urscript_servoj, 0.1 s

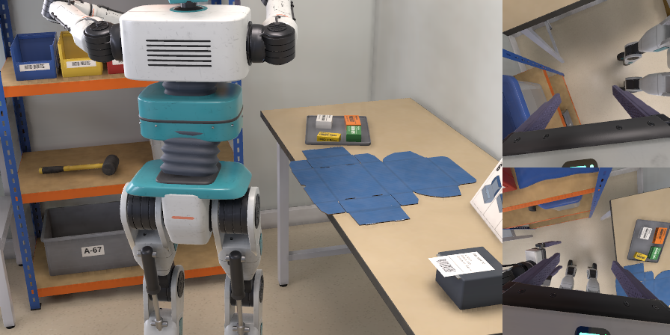R joints 104 -2 -68 54 89 -115 58, 509 10 382, 0 0 -100, 0 -100 0, 128. L joints 106 46 -119 112 101 -56 -24, 429 146 135, 3 -26 -97, -99 -12 0, 128. Torso joints 389. Base. Camera -1754 -425 857, 91 13 -40, 14 -99 -2
servoj([1.8075, -0.0377, -1.1854, 0.9397, 1.5474, -2.0122, 1.0190]) # right
rq_move(0) # right
servoj([1.8482, 0.8055, -2.0747, 1.9499, 1.7577, -0.9826, -0.4198]) # left
rq_move(0) # left
set_torso([0.389])
set_base([0.000, 0.000, 0.0000])

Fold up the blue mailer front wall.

servoj([1.8077, -0.0351, -1.1841, 0.9481, 1.5485, -2.0129, 1.0247]) # right
servoj([1.8504, 0.8080, -2.0754, 1.9554, 1.7543, -0.9816, -0.4156]) # left
set_base([0.010, 0.000, 0.0001])
